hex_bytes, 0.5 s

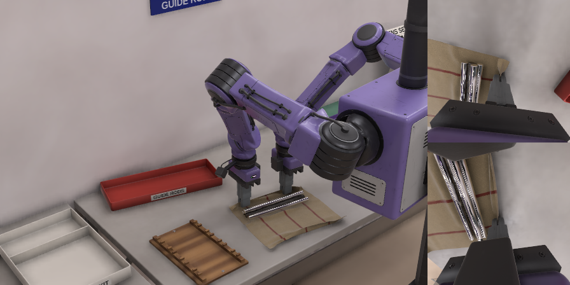R 195 1001 1612, -1 100 0, -51 0 86, 2. L 68 1001 1547, 0 100 0, -51 0 86, 2. Base. Camera 1815, -1 46 89, 100 2 0

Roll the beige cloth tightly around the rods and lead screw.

7F880C7F3800800800FBE8038057F9800800800F3E800800800
